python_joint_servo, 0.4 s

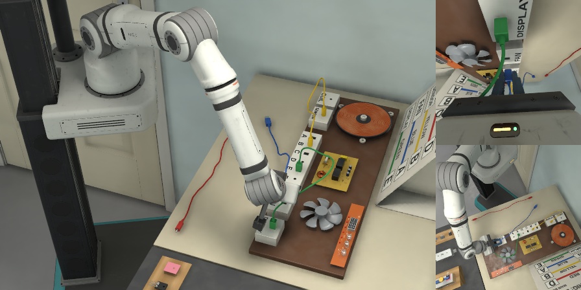R joints 56 61 86 43 66 32, 469 -360 98, 32 62 -71, -89 46 0, 15. Torso joints 614. Base. Camera 227 -1627 1399, 5 75 -66, 99 -10 -4
arm.servo_j([0.976, 1.061, 1.501, 0.742, 1.145, 0.557])
arm.gripper.move(0.015)
torso.move(0.614)
base.move(0.000, 0.000, 0.000)

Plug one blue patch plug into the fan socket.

arm.servo_j([0.973, 1.069, 1.499, 0.745, 1.139, 0.555])
arm.gripper.move(0.000)
